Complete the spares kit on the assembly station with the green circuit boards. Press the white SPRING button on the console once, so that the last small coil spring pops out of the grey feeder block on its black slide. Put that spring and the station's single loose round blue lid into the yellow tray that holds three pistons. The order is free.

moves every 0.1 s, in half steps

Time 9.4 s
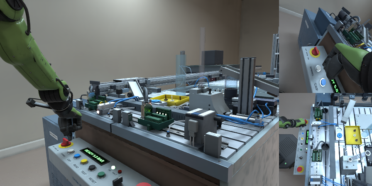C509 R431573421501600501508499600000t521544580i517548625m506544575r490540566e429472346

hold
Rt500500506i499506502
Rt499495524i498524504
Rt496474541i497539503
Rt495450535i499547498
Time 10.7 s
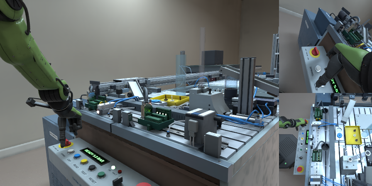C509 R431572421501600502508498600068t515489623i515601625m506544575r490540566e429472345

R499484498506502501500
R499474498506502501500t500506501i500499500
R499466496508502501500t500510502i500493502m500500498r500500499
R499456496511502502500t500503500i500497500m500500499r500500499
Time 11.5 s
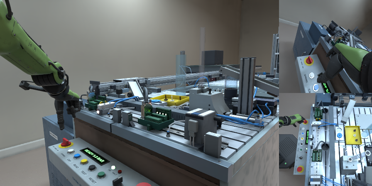C509 R431553420499599517511483598057t515499624i515597626m506544574r490540566e430470328

R518412497516502501500t500501500i500499499
R524406499517502500500t500504500i500496500
R534406499515500496500i500495500
R544410502511496494500t500504500i500495500
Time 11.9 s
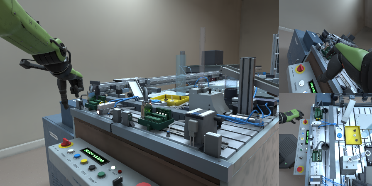C509 R437533420500596527511473596051t515502624i515592626m506544574r490540566e436466317

R555416506507494490500t500501500i500498500
R563428510502492486500t500514500i500488500m500500498r500500498
R568440511497494482500t500501500i500499500m500499500r500500499
R570450513490496480500t500503500i500497500m500500501
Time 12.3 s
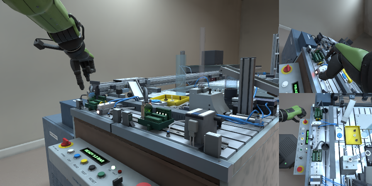C509 R451519422509596528503472596041t515509625i515586626m506543574r490540565e451461314

R572456516487498480500m500500501r500500501
R570464517484502479500t500503500i500496500
R569472518483506480500t500506500i500494500
R569476518481510482500t499500500i500499500
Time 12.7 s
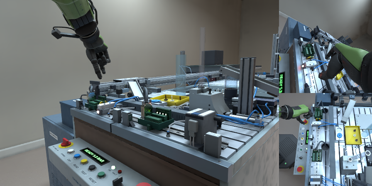C509 R466512425523596516502483598036t515512625i515582626m506544574r490540566e465458320

R569478518481516482500t500504500i500495500
R568482517481518484500t501517498i501483498m500500497r500500497
R566486518482520486500t500503500i499497500m499500500r500499500
R566488518483522488500t500499500i500499500m500500501r500500501
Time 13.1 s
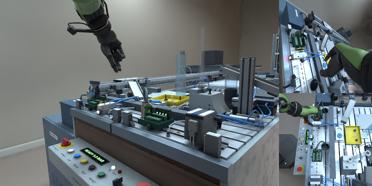C509 R480509427534594500514495599024t515519624i515574625m506543573r490540565e472457329

R566488518483526490500t499496500i499505500
R565490516484526492500t500501500i500497500
R564492515485526494500t501511498i501489498m500500498r500500498
R564492515484528495500t500505500i500497500m499500500r500500499
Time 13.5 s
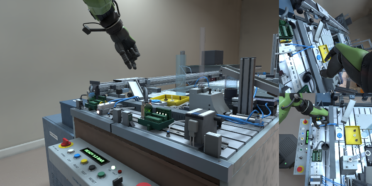C509 R494507430537591482533505594019t516523624i516569624m506544573r490540565e474457341

R562492516485530496500t501511498i501491498m500500499r500500499
R562494516488528497500t499498501i499502501m500500501r500500501
R566496515489528498500t500504500i500495500
R571494514490528497500t501514497i502486497m500500498r500500498
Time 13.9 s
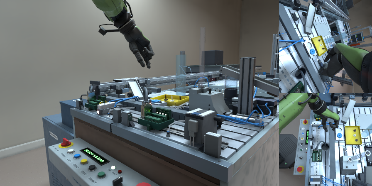C509 R507506433532588466552513584013t515527624i516566625m506543574r490540566e475457353

R575494514495526496500t500499500i500501500m500500501r500500501
R580494513499524496500t499496501i498505501m500500501r500500501
R578496511505520496500i498508502
R573498510508516494500
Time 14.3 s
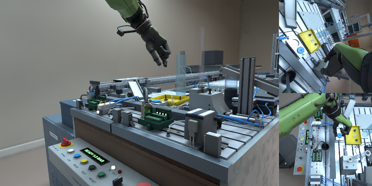C509 R523506436528588461566512574014t515526624i515567625m506543574r490540566e479453363

R566500508509512496500
R559498508509510496500
R553498508511508494500
R548498507511506494500
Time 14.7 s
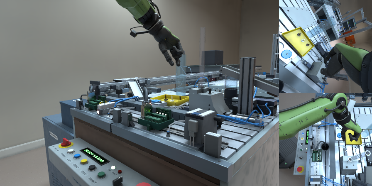C509 R535506438528589465571505570015t515526624i515567625m506543574r490540566e482449367

R538500504509504496500
R531498504508504497500
R524498502506504498500
R518498501506502498500
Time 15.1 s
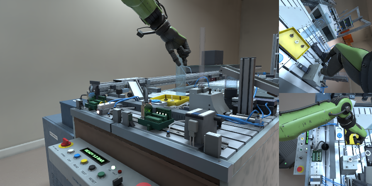C509 R541506439529591469573500568015t515526624i515567625m506543574r490540566e483447369

R513500500
R507500500
hold
hold
hold
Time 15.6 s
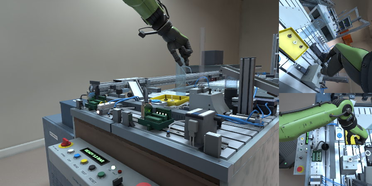C509 R543506439529591470573499568015t515526624i515567625m506543574r490540566e483447369

R500504500
R500516500e500516500
R498530501e500534500
R498544501500502500500e500544500
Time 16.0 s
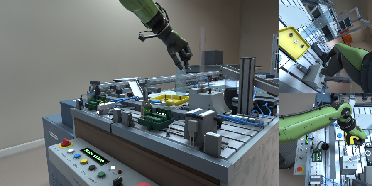C509 R543510439529591470573499568015t515526624i515567625m506543574r490540566e483450369

R500554500e498548501
R500560500e497548502
R498552501e498546501
R498546501e500546500
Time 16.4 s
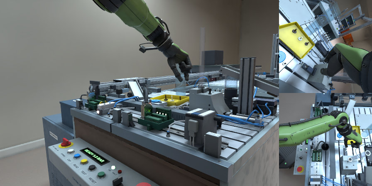C509 R543522439528591470573500568015t515526624i515567625m506543574r490540566e483460370

R498546501e500546500
R500546500e500546500
R498548501e500546500
R500546500e500546500
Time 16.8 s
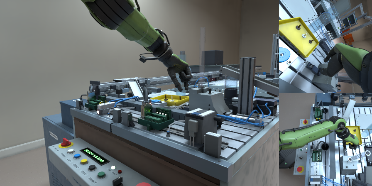C509 R543532439528591470573500568015t515526624i515567625m506543574r490540566e483470370

R498546501e500546500
R500544500e500546500
R498538501e502544499
R500526500e503536498
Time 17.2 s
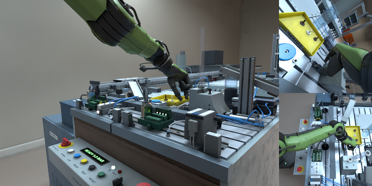C509 R543541439529591470574499568015t515526624i515567625m506543574r490540566e483480369

R500512500
R500502500
hold
hold
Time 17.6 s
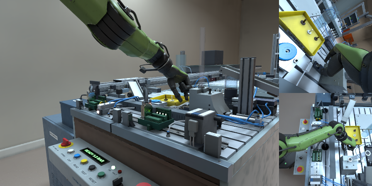C509 R543541439529591470574499568015t515526624i515567625m506543574r490540566e483482369

hold
Rt500503500i500497500
R500504500t501509498i501492498m500500499r500500499
R500508500t500502500i500498500m500501500r499500500
R500510500501500502500t501509498i501491498m500500499r500500499
R502510499t502520493i503480492m500500497r500500497
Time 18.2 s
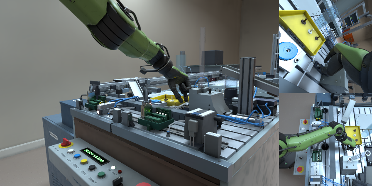C509 R543543439528591470574499568006t515532623i516561625m506544574r490540566e483482370

R503510500503500500500t500501500i500498500m500500501r501500500
R503512500t499491503i498510503
R500512500501500502500m500500502r500500502
R500510500
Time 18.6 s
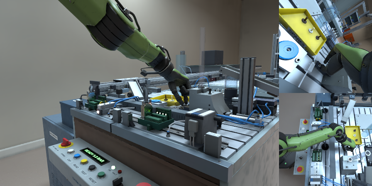C509 R543545439528592471574499568006t515532624i515561625m506544574r490540566e483483370

R500510500501500502500
R499512498
R499512498
R502510499503500500500
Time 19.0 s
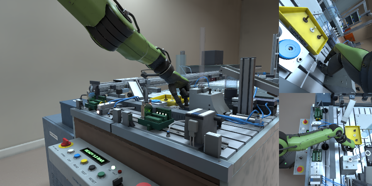C509 R543547439527592472574499568009t515530624i515563625m506544574r490540566e482483371

R500508500
R500508500
hold
R500502500500500500500
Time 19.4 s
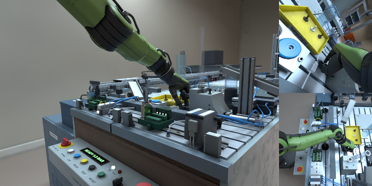C509 R543549439526593473573499568009t515530624i515563625m506544574r490540566e482483371

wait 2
Rt500502500i500500501
Rt500506500i501496501
hold
Rt500501500i501493500
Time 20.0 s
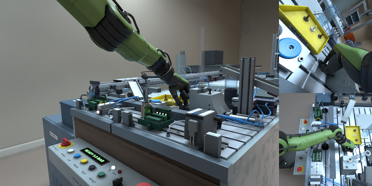C509 R543549439526593473573499568006t515532625i516561626m506544574r490540566e482483371

R500500500t500504498i500494498
R500500500t500508497i501491496m500500497r500500497
Rt500510498i501490497
Rm500500497r500500497
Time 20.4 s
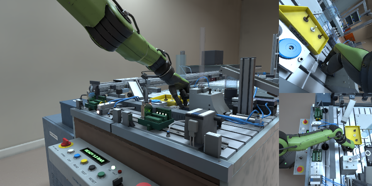C509 R543549439526593473574499568001t515535624i516557625m506544572r490540564e482483371

Rm500500497r500500497
Rm500500497
Rm500500497r500500497
hold
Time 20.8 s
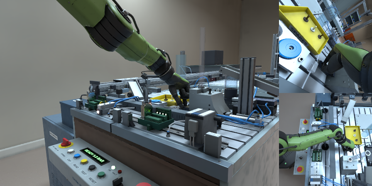C509 R543549439526593473574499568001t515535625i516557626m506544568r490540560e482483371

Rm500500497r500501498
hold
R500500500
R500498500500502500500t501508497m500501498r500501499
R500492500
